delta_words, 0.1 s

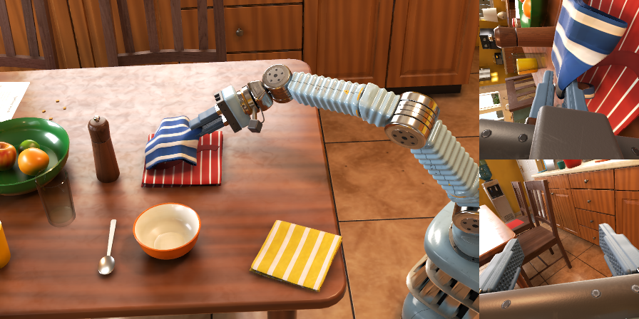R 685 995 1851, -83 7 55, 55 8 83, 94. L -144 1094 1423, -90 40 -19, 41 91 0, 16. Camera 1195, -3 64 77, 100 4 0

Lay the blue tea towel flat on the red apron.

R right 0 tipaway 0 L right 16 down 23 away 1 tipright 1 close 16
